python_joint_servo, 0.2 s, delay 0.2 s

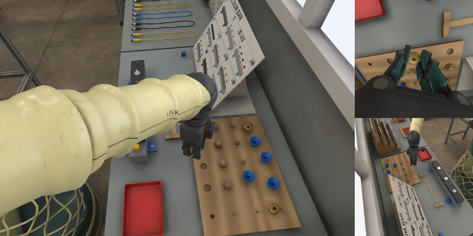R joints 147 43 13 107 -56 -56 -101, 693 -429 83, 0 -1 -100, 81 58 -1, 24. Torso joints 531. Camera 485 -692 668, 31 52 -80, 84 -54 -3
arm.servo_j([2.568, 0.750, 0.219, 1.859, -0.971, -0.977, -1.754])
arm.gripper.move(0.024)
torso.move(0.531)

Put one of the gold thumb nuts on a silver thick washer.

arm.servo_j([2.519, 0.688, 0.378, 1.907, -0.966, -1.005, -1.996])
arm.gripper.move(0.000)
